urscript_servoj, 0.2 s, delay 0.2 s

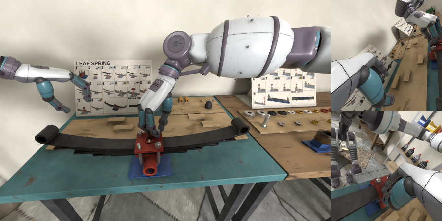R joints 147 37 -101 106 139 -72 -67, 601 -3 121, 0 -2 -100, -62 78 -2, 6, tips 20 44 153, 34 71 154, 9 69 153. L joints -23 105 70 110 116 -46 -20, 719 298 169, 17 -20 -97, -63 73 -26, 57, tips 21 -19 153, 30 -97 155, 6 -96 155. Torso joints 268. Base. Head -4 31. Camera 271 -7 390, 85 -6 -52, -7 -100 0
servoj([2.5594, 0.6390, -1.7582, 1.8420, 2.4226, -1.2501, -1.1767]) # right
rq_move(243) # right
set_thumb([0.020, 0.044, 0.153]) # right
set_index([0.034, 0.071, 0.154]) # right
set_middle([0.009, 0.069, 0.153]) # right
servoj([-0.3977, 1.8402, 1.2273, 1.9272, 2.0322, -0.8068, -0.3449]) # left
rq_move(133) # left
set_thumb([0.021, -0.019, 0.153]) # left
set_index([0.030, -0.097, 0.155]) # left
set_middle([0.006, -0.096, 0.155]) # left
set_torso([0.268])
set_base([0.000, 0.000, 0.0000])
set_head([-0.0696, 0.5417])

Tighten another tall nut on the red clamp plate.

servoj([2.7732, 0.7484, -1.9726, 2.0708, 2.1762, -0.7778, -0.4072]) # right
rq_move(255) # right
set_thumb([0.023, 0.061, 0.147]) # right
set_index([0.032, 0.063, 0.151]) # right
set_middle([0.008, 0.065, 0.152]) # right
servoj([-0.3984, 1.8387, 1.2273, 1.9268, 2.0331, -0.8072, -0.3474]) # left
rq_move(134) # left
set_torso([0.269])
set_base([0.000, 0.000, -0.0001])
